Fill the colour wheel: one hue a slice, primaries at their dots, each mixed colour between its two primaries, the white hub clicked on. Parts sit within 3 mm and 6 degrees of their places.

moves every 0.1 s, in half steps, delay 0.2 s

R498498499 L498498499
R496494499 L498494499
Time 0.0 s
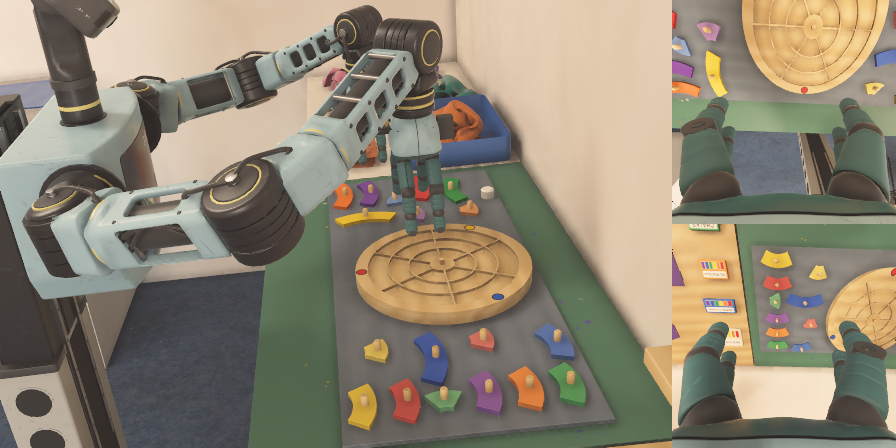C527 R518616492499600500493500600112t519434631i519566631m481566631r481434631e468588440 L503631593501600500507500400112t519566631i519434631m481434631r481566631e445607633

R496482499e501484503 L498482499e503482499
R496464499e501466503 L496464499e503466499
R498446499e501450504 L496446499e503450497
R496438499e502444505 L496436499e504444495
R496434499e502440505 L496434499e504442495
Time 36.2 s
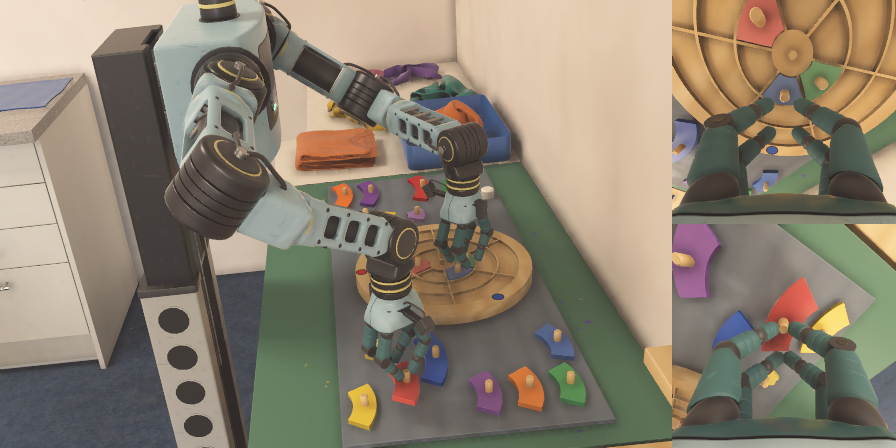C527 R506682490501600500415500447008t519488630i519511631m481506629r481493629e458583449 L542679565499600501574500568019t519518631i519482631m481483631r481517631e503621630

R496468534499462502500i500494497m500499499r500501499 L493492537m500498500
R493460556499436502500t500504499i500493497m500499499 L490490558498498499500
R491460577501418504500t500506498i500491496m500496498r500504498 L489492574
R493470590503400505500t500507497i500488495m500494497r500506497 L487492588
R494480599503390505500m500493497r500507497 L482494597500498500500
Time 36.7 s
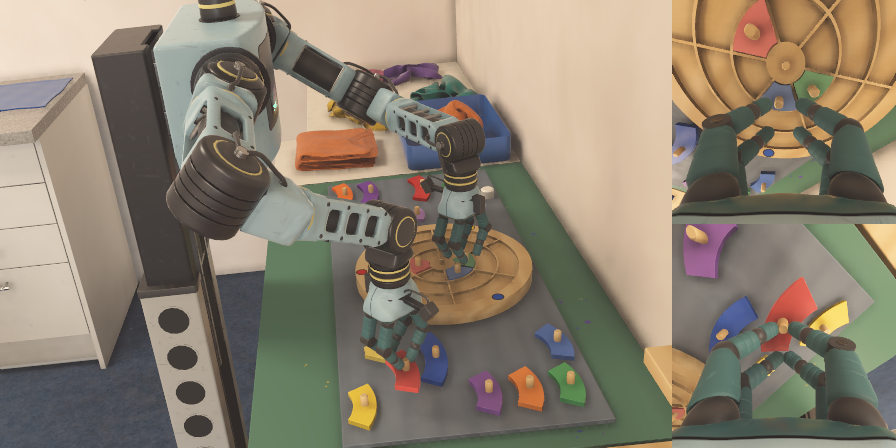C527 R505678494500600500426500433008t519487630i519511631m481506629r481492629e458583449 L542678569499600501574500568023t519519631i519480631m481481631r481519631e502621635

R498488602505384506500t500507498m500494498r500506498e586530520 L481496603
R500494602505382506500t500507498i500487495e597530530 L482498605502496501500
R502496601506382506500i500487494m500493497r500507497e605526541 L482498605
R506498602506382506500i500488495m500494497r500506497e604530549 L484498606
R508498603509382505500t500506498i500490496m500496498r500504498e603528559 L481498607499498502500
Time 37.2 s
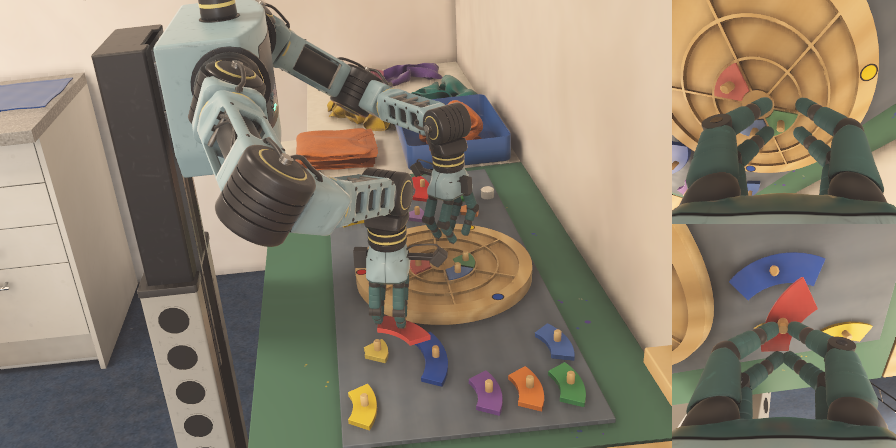C527 R504674513496600500492500400007t519488630i519511631m481506629r481493629e473589452 L539677588500600500572500569023t519519631i519480631m481481631r481519631e498623653

R511496606509382505500t500505498i500491496m500497498 L479498609499496502500
R514496609511382505500i500492497m500498499r500502499 L479498607
R516498610511382505500 L482500605
R518500610513382506500 L482504603502498501500
R518500610513382504500 L485506602502496501500
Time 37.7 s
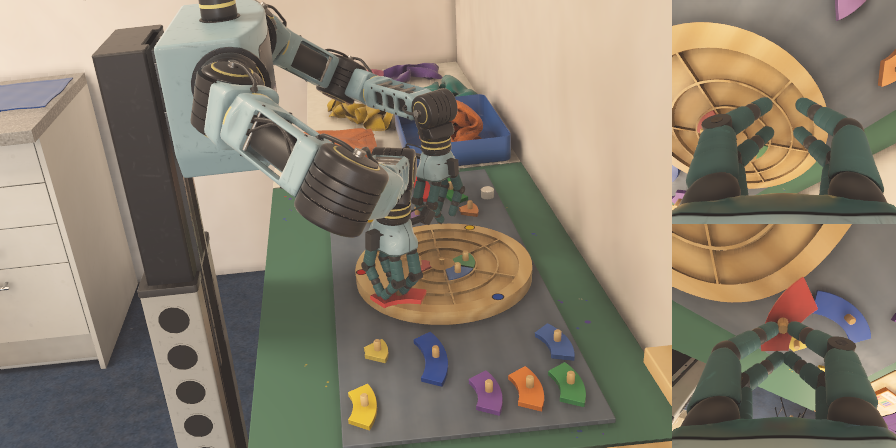C527 R507674534492600500569506428007t519487631i519511631m481506629r481493629e494595464 L535677610500600500571500571023t519519631i519480631m481481631r481519631e490621671

R519502613515382505500 L483512602
R519506613515384505500 L482518599
R519510608515394505500 L483528589500498500500
R516512595515408505500 L483532574
R512514575513428504500 L488532553
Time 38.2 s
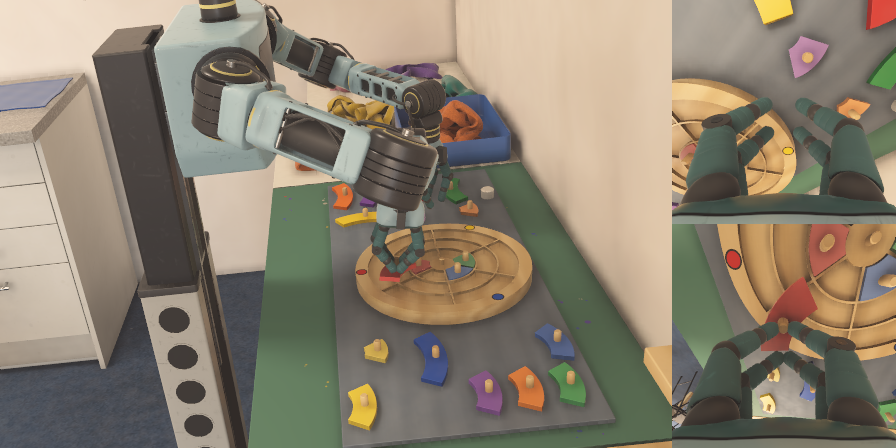C527 R511674557487599500599513503007t519488630i519511631m481506629r481493629e510598485 L532679630499600500570500572023t519519631i519480631m481481631r481519631e479615685

R509512553510448501500 L492526533
R505508531506468500500 L497516518
R502504513
hold
hold
